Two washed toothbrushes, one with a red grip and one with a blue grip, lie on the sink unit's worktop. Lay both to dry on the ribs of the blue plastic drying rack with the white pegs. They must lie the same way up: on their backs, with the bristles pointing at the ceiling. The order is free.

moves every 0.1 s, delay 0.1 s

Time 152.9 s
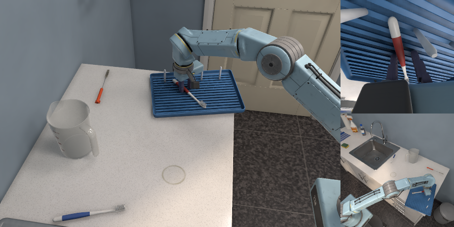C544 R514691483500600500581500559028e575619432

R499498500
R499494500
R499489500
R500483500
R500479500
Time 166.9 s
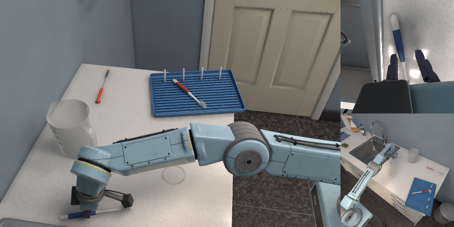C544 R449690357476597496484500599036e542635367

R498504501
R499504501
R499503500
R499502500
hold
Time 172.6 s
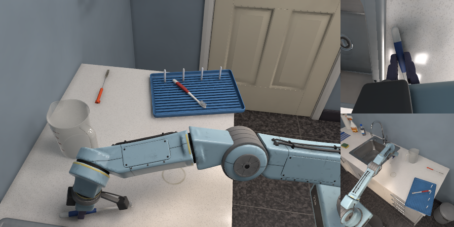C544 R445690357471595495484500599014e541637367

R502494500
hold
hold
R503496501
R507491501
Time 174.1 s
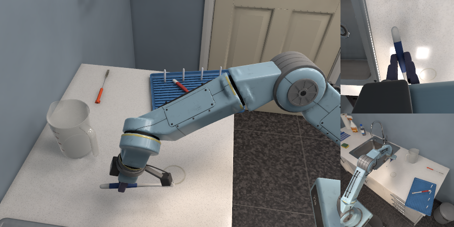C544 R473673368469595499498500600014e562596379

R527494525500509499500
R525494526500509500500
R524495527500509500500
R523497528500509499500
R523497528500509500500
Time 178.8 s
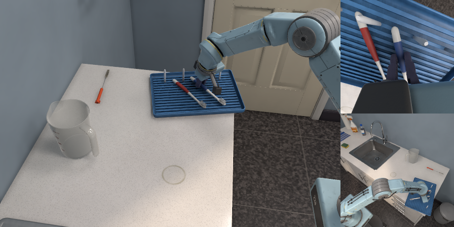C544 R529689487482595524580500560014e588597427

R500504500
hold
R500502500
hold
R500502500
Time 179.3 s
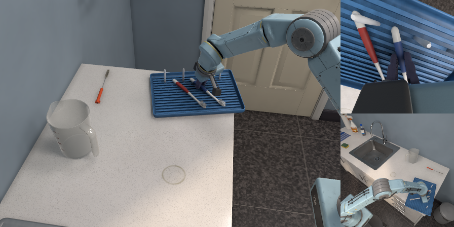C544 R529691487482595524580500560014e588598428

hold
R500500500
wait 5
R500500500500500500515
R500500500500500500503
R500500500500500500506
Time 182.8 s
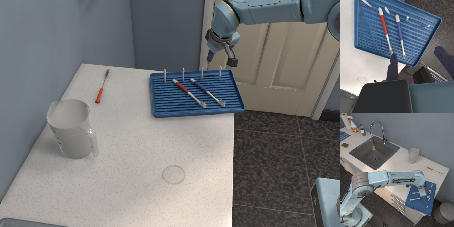C544 R535653477482595524580500560072e601578412

hold
hold
hold
hold
hold
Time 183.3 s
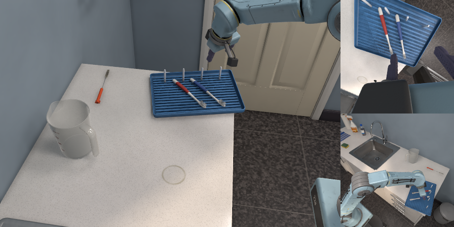C544 R535653477482595524580500560072e601578412

hold
hold
hold
hold
hold
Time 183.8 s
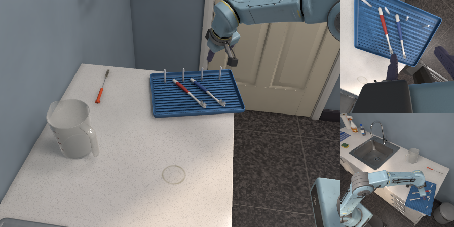C544 R535653477482595524580500560072e601578412

done
